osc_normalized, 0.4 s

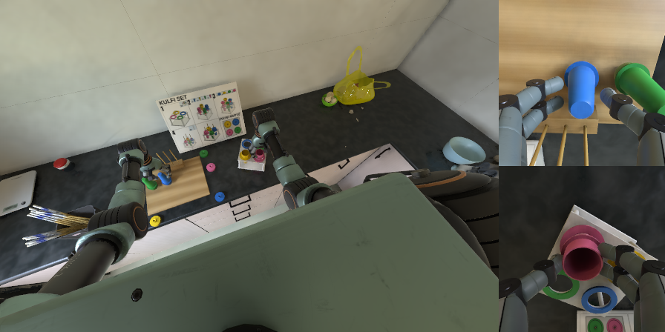R 533 -225 128, 1 0 -100, -7 100 0, 33, tips 0 -26 145, 12 25 147, -12 24 147. L 593 270 82, 0 0 -100, 0 100 0, 40, tips 0 29 146, 12 -28 147, -12 -28 146. Base. Head -20 61. Camera 117 -22 832, 45 -16 -88, -33 -94 0

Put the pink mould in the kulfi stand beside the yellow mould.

[0.000, -0.003, -0.062, 0.000, 0.000, 0.000, 0.71, 0.000, 0.000, 0.000, 0.000, 0.000, 0.000, 0.000, 0.000, 0.000, 0.000, 0.000, 0.000, 0.000, 0.000, 0.000, 0.38, 0.000, 0.000, 0.000, 0.000, 0.000, 0.000, 0.000, 0.000, 0.000, 0.000, 0.000, 0.000, 0.000, 0.000]
